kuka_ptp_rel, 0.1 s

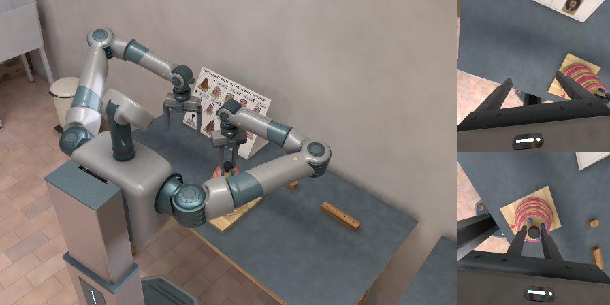R joints 97 37 -83 129 -79 95 -136, 447 -133 217, 0 0 -100, 76 -65 0, 39. L joints 119 32 -107 121 -69 77 104, 484 114 248, 0 0 -100, 36 -93 0, 120. Torso joints 679. Base. Camera -625 -791 1410, 64 39 -67, 55 -83 4

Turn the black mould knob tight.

R: PTP_REL {A1 0.01, A2 0.04, A3 0.02, A4 -0.01, A5 0.03, A6 0.01, A7 -0.10}
R: GRIP(0.0)
